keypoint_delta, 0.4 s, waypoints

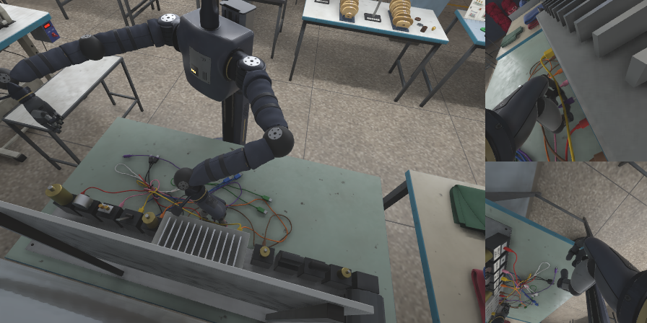R -680 709 620, 84 34 -41, -31 94 15, 10, tips 18 29 107, 18 65 108, 6 43 74, -10 41 66, -22 40 59. L -61 827 288, -6 98 -20, -96 0 28, 0, tips 19 -36 106, 18 -57 108, 6 -45 62, -10 -42 56, -22 -41 51. Base. Camera 862, 4 82 57, 100 -5 0

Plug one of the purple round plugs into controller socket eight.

R500500500502496499499504501t500500499i500501500m500500500r500500500l500500500 L498500493t502482489i504517488m500501501r500501501l501501501 B500500500
